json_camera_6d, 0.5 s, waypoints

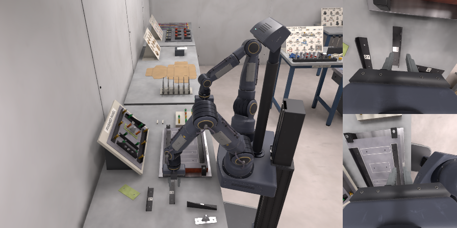R 198 -3 1653, 3 84 54, 100 -1 -3, 17. L 16 363 1383, 3 84 54, 100 -2 -3, 34. Base. Camera 1966, -3 -84 -54
{"right": {"position": [0.198, -0.003, 1.653], "rotation": [0.018, -0.542, 0.840, 0.999, -0.013, -0.030], "gripper": 0.017}, "left": {"position": [0.016, 0.363, 1.383], "rotation": [0.015, -0.539, 0.842, 0.999, -0.016, -0.028], "gripper": 0.034}, "base": [0.000, 0.000, 0.000]}

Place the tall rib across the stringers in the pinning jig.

{"right": {"position": [0.198, -0.003, 1.653], "rotation": [0.018, -0.542, 0.840, 0.999, -0.014, -0.031], "gripper": 0.017}, "left": {"position": [0.016, 0.402, 1.409], "rotation": [0.015, -0.538, 0.843, 1.000, -0.015, -0.028], "gripper": 0.018}, "base": [0.000, 0.000, 0.000]}
